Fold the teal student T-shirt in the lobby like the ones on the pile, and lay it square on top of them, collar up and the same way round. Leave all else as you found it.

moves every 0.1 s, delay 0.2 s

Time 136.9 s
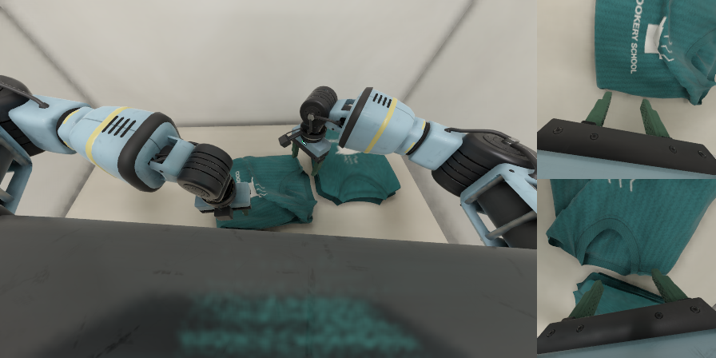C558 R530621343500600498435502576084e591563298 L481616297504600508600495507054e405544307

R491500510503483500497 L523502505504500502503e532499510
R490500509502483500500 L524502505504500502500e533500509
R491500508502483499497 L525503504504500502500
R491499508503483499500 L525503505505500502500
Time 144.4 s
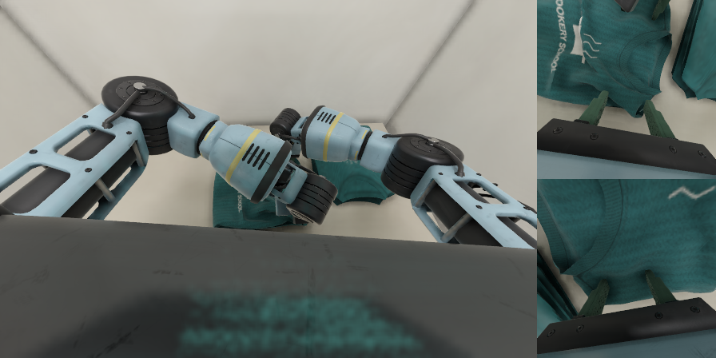C558 R513641354499599510400500493064e571569301 L519624304497594534600500508064e452550312

L500500500500500500497
hold
hold
hold
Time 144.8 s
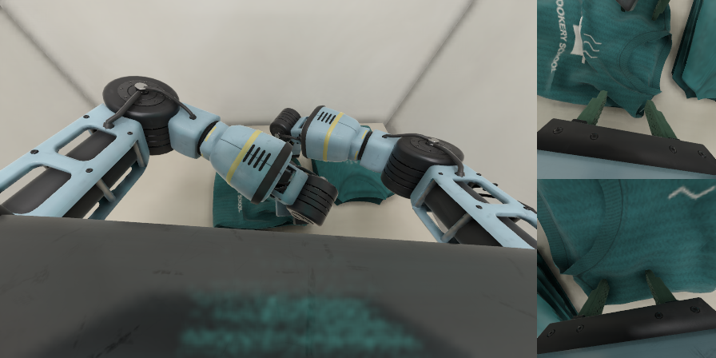C558 R513641354499599510400500493064e571569301 L519624304497594534600500508063e452550312

L500504501
L499509501
L499513500e501504500
L499515500
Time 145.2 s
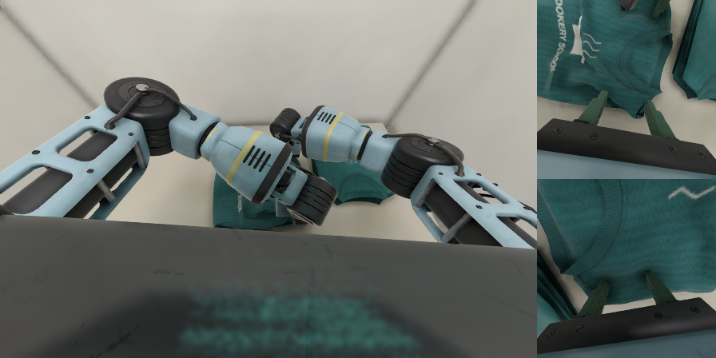C558 R513641354499599510400500493064e571569300 L519625304497594534600500508063e452551312

L499516500
L499517500
L498517499
L499516500
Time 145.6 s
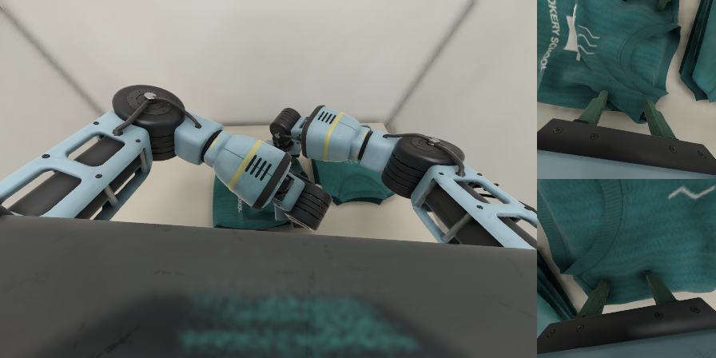C558 R513640354499599510400500493064e571568300 L518632304497594534600500508063e452554311

R500501500 L499513500
L499510500
L500506499
hold
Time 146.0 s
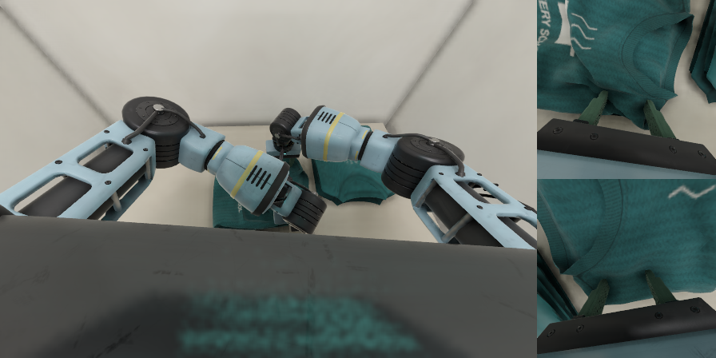C558 R513640354499599510400500493064e571568300 L518638304497594534600500508063e452558311

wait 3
R500501500 L500501501
R500502500 L500502501
R500503500 L500503500
R500503500 L500503500
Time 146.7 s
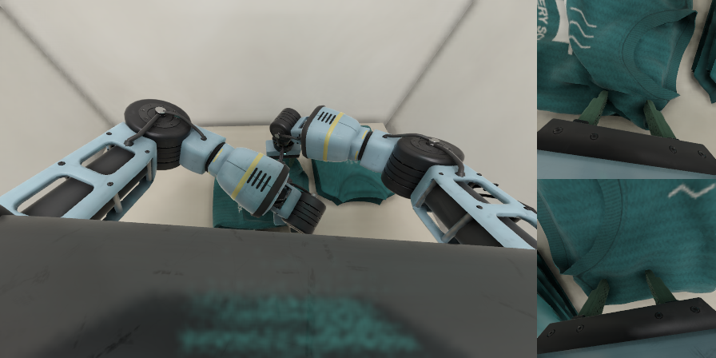C558 R513641354499599510400500493064e571569300 L518639304497594534600500508063e452559311

R500503500 L500503501
R501504500
R501504500500500500500 L500502500
L500503500
